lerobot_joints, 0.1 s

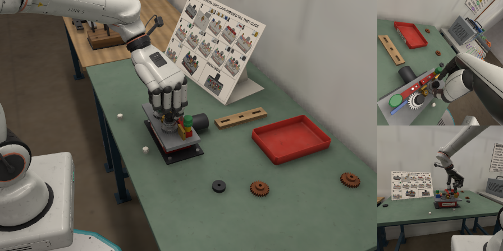R joints -35 -4 119 -64 83 80, 483 133 138, -1 -1 -100, 58 -81 0, 18, tips 21 38 177, 22 95 178, 9 62 105, -14 57 94, -30 56 85. Torso joints 392. Base. Camera 358 -676 755, 17 75 -64, 98 -22 0
{"j1.pos": -34.7, "j2.pos": -3.9, "j3.pos": 118.9, "j4.pos": -63.5, "j5.pos": 83.3, "j6.pos": 80.2, "grip.pos": 13, "thumb_x.pos": 20.9, "thumb_y.pos": 38.4, "thumb_z.pos": 177.2, "index_x.pos": 21.6, "index_y.pos": 94.5, "index_z.pos": 178.5, "middle_x.pos": 9.0, "middle_y.pos": 61.7, "middle_z.pos": 105.4, "ring_x.pos": -14.1, "ring_y.pos": 57.1, "ring_z.pos": 93.7, "little_x.pos": -30.0, "little_y.pos": 55.7, "little_z.pos": 84.8, "t1.pos": 392.1, "forward.pos": 0.0, "left.pos": 0.0, "turn_left.pos": 0.0}

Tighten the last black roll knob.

{"j1.pos": -31.2, "j2.pos": -13.1, "j3.pos": 127.6, "j4.pos": -57.8, "j5.pos": 63.0, "j6.pos": 66.3, "grip.pos": 14, "thumb_x.pos": 21.0, "thumb_y.pos": 38.5, "thumb_z.pos": 177.2, "index_x.pos": 21.4, "index_y.pos": 93.9, "index_z.pos": 178.4, "middle_x.pos": 8.9, "middle_y.pos": 61.9, "middle_z.pos": 105.7, "ring_x.pos": -14.2, "ring_y.pos": 57.9, "ring_z.pos": 93.8, "little_x.pos": -29.8, "little_y.pos": 55.8, "little_z.pos": 84.8, "t1.pos": 392.1, "forward.pos": 0.0, "left.pos": 0.0, "turn_left.pos": 0.0}
